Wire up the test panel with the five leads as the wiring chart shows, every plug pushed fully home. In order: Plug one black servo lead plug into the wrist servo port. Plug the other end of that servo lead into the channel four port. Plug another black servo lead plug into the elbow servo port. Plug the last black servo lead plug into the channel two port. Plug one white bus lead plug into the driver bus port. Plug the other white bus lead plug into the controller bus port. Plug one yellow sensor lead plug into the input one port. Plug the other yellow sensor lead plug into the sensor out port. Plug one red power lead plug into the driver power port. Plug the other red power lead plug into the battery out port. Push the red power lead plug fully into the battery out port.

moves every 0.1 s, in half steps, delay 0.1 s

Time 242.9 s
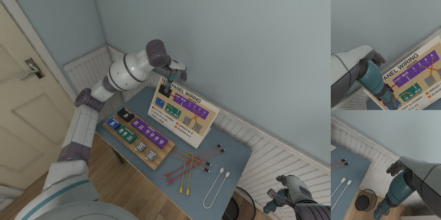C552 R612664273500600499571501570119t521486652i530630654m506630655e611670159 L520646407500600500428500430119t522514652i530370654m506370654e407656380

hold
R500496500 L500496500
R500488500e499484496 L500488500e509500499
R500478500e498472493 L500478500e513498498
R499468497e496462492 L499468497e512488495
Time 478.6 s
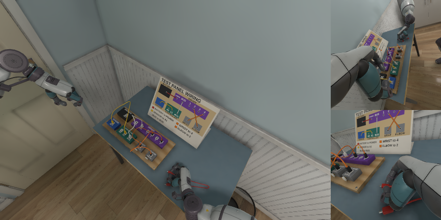C552 R515729309441573536550497587000t526543632i527570635m509556580e619638214 L393645365500600500400500502017t524468633i525415635m509446593e306606279

R499490502
R497478501
R498464499t501514493i503485491m500501499
R497450495t501510495i502488493m500501498
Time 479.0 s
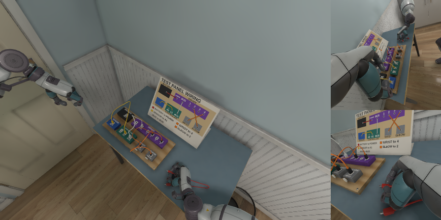C552 R515727310441573536550497587000t525543633i527570636m509555579e619638213 L393645366500600500400500502017t524468633i525415635m509446593e306606279

R497432495t501507497i502491495e516462495
R499412496e520450496
R499398502t501508496i502490494m500500501e523446494
R501398504t501511495i502488493e521450494
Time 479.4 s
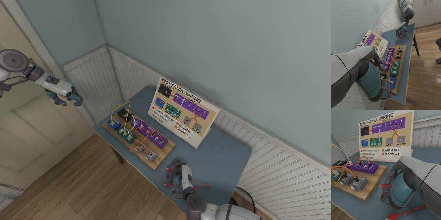C552 R514712309442573536550497587000t525543633i527570636m509556577e623630212 L393645365500600500400500502017t524468633i525415635m509446593e306606278

R504400520t501512494i502487492e516452501
R510410543t502514493i503485491e514456510
R514414557t502516492i504484490e509460518
R515416561e508462521
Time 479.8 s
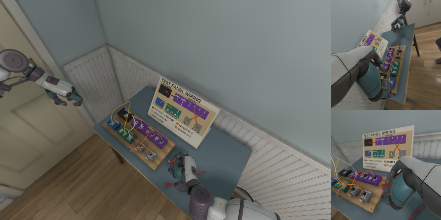C552 R516691314442573536550497587000t525543633i527570636m509556578e626619212 L393645365500600500400500502017t524468633i525415635m509446593e306606279

R513414559t501512494i502487492e508462521
R511410554502498501500t502512495i503488493e507460519
R511406547502496501500t502513494i503487492
R509406538499494502500t502512495i502488493
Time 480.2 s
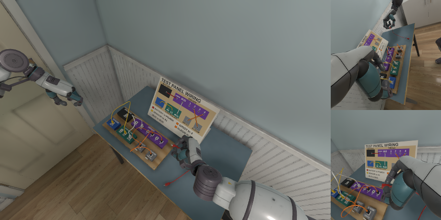C552 R518671326441572536549497587000t525543633i528570636m509556578e628611217 L393645366499600500400499502017t524468633i525415635m509446593e306606279

R507402531499494502500t501508496i500490494m500500499
R506398527501492503500t501510495i501489493
R502398521501492503500t502513494i502487492m500499500e508454502
R500398515501492503500t502515493i503486491e505454504
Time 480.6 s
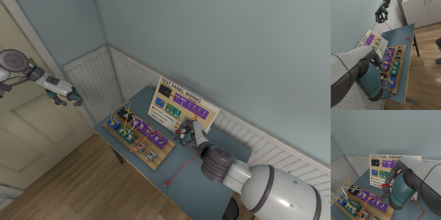C552 R520650334438571533545497589000t525543633i527570636m509557578e629602218 L393645365499600500400500502017t524468633i525415635m509446593e306606279

R495396509501492503500t502511495i502489493e504460501
R491394503501492503500i502489494e501464503
R488394498501492503500t502513495i503487493e501464504
R485400493499490502500t502515493i503486491e500466508
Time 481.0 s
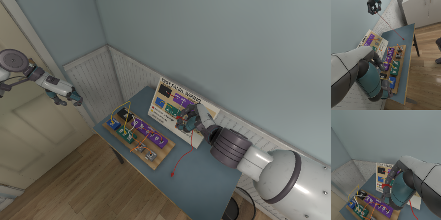C552 R519627336435570530540497592000t525543633i527570635m509556578e630593219 L393645366500600500400500502017t524468633i525415635m509446593e306606279

R480400492499490502500t502516492i503484490e498468514
R474400488501492503500t503518491i502482488e497468516
R470402482501492503500
R463406478499492502500
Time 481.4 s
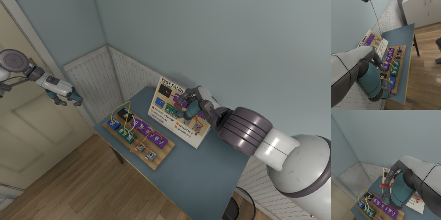C552 R514605334432569526534498594000t525543633i528570636m509556578e630586221 L393645366500600500400500502017t524468633i525415635m509446593e306606279

R455408478499490502500
R447414475499490502500
R439422475501490503500e483462549
R430430476501490503500e480460557
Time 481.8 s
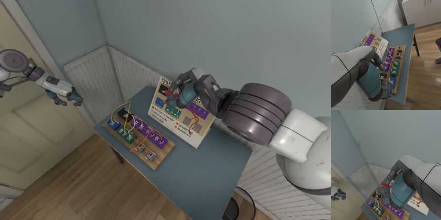C552 R505584329430568522528498596000t524543633i527570636m509556578e628579229 L393645365499600500400499502017t524468633i525415635m509446593e306606279

R419440477499490504500e472460569
R410454481499490504500
R404470485501490503500
R401488488501488504500
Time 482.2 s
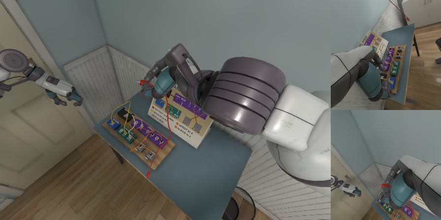C552 R487571324427566517521498598000t525543633i527570636m509556578e622570244 L393645365499600500400499502017t524468633i525415635m509446593e306606279

R421494492499490504500e462482568
R463498497
R495498496
Rt503517492i503484490
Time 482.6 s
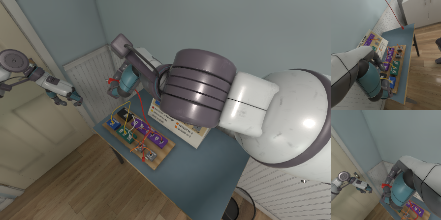C552 R471569322425565512515499599000t525543633i527570636m509556578e615567258 L392646366500600500400500502017t524468633i525415635m509446593e306606279

Rt503513494i503487492m500501499
Rt502508496i501491494
R497502503t501507497i499491495
R496502505m500500501 L497502503
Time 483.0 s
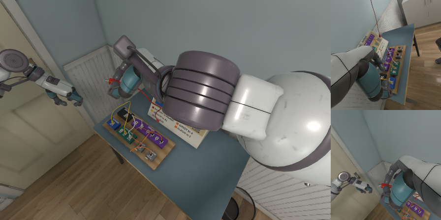C552 R472569321425565512515499599000t525543633i529570636m509556577e615567258 L393645365499600500400499502017t524468633i525415635m509446593e306606279

Ri501492495
hold
hold
hold
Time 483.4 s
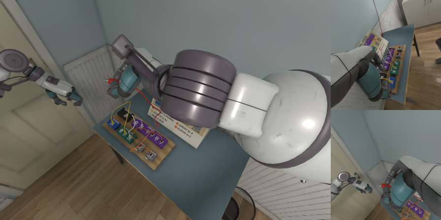C552 R471569322425565512515499599000t525543633i527570635m509556578e615567258 L393645366500600500400500502017t524468633i525415635m509446593e306606279

hold
hold
R456508499501494503500
R415518499501488503500
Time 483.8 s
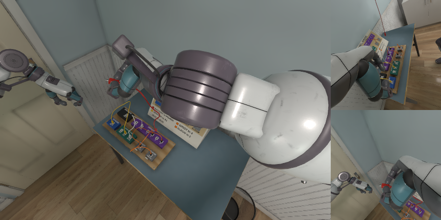C552 R471569322425565512515499599000t525543633i527570635m509556578e615567258 L393645366500600500400500502017t524468633i525415635m509446593e306606279

R397522514499486504500t502509496i502491495e437500587
R400516534499486504500t502508496e436506585 L497504503
R413506553501486504500t502509496e437510577
R425500567501486504500t502511495i502489494e437512568
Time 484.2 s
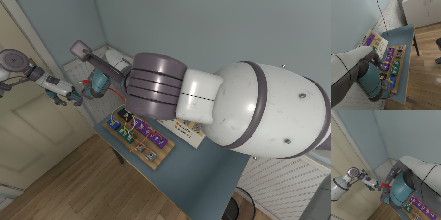C552 R451573325422563504505499600000t526543633i528570635m509556578e602567276 L393645366499600500400499502017t524468633i525415635m509446593e307606279

R432494577501488504500t502513494i502487493e441510561
R435496582498488506500t502515493i503486492e441514557
R436498587498488506500t502517492i503484491e440514553
R439496590501490504500t502518491i501482489e437510549
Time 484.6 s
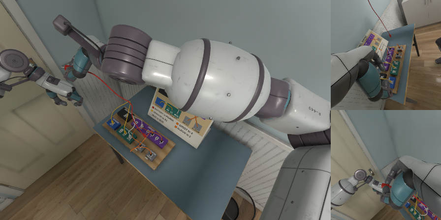C552 R435572340421561495494500600000t526543633i529570636m509556578e588570290 L393646366499600500400499502017t524468633i525415635m509446593e307606279

R443498591501490504500i497482488e437514548
R446498592501490504500i501482488e436516545
R450498595501490504500e433516542
R453498597500490506500e429518539 L500500500
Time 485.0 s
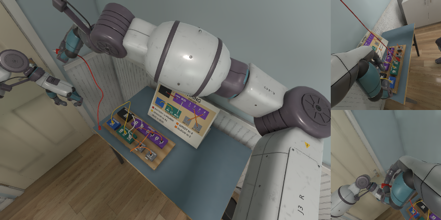C552 R422572359420559487485501599000t525543633i529570636m509556578e574572301 L393646366499600500400499502017t524468633i525415635m509446593e306606279

R457502600500490506500e427524538 L500516506504504499500
R461504601501490504500e421528538 L502530513509508499500
R464506604501490504500e415532537 L504538520513516500500
R468504605499490504500e408530532 L504538526517524499500
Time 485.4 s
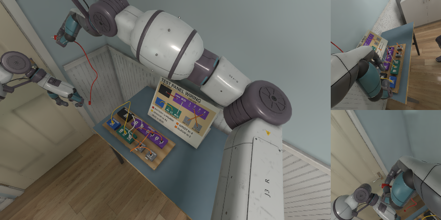C552 R412572380420557479476501597000t524543633i528570636m509556578e557577310 L393649367500600503400500505017t524468633i525415635m509446593e307608279

R473506607499490504500e401526528 L505538531521528498500
R480510605501490504500t505518490e398522525 L505532537521528498500
R488510593501492504500e404512519 L506524542522528496500
R497512579499494504500e419494511 L507520546522528496500
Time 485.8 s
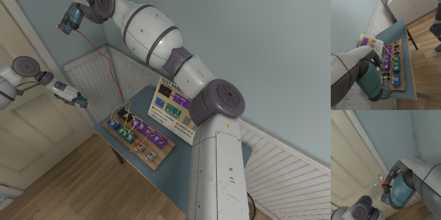C552 R406574402421554471466501594000t524543633i528570636m509556578e535582316 L394657375503598517403499524017t524468633i525415635m509446593e310612282

R503506557e448478505 L508512549523528494500
R505502537502500501500e470476501 L510508549521528494500
R507502519e489486501 L508504549519528493500
Rt503516491i503484490e500494500 L507502550519528491500
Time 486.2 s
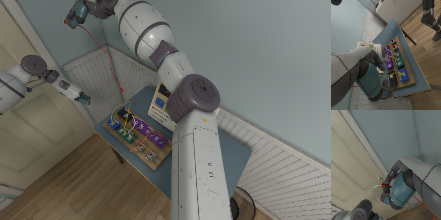C552 R405576415422553467462501593000t526543633i527570636m509556578e521580318 L396660386513594531411497545017t524468633i525415635m509446593e316617288

Rt503516492i503485491 L510504549520528489500
Rt502512495i502489494m500500499 L510506549520528489500
Rt502508497i501492496 L510510549518528489500
L509512551518526489500
